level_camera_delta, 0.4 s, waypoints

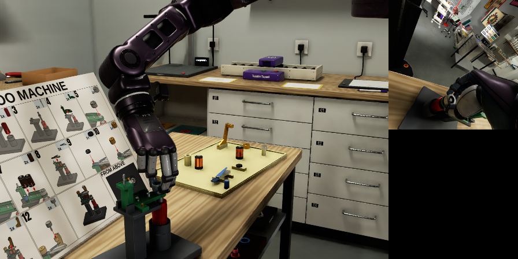R -59 274 655, -3 100 0, 59 2 -80, 15, tips 12 25 104, 20 53 105, 5 53 105, -8 35 48, -18 34 44. Base. Camera 402, 0 27 96, 100 0 0

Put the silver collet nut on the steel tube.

R501501499499529500485t501510497i499495499m500496498r500500500l500500500 B500500500
